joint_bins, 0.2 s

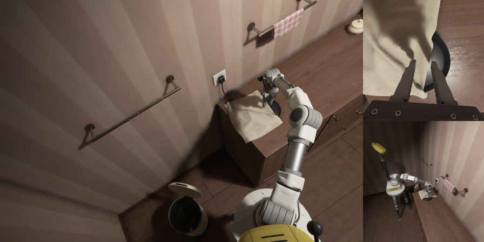R joints 59 67 43 60 137 -67 -10, 511 -408 849, 0 1 -100, -16 -99 -1, 32. Torso joints 274. Camera -9 171 1973, 55 -8 -83, -48 -85 -23

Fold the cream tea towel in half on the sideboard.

128 131 127 128 127 131 128 102 128
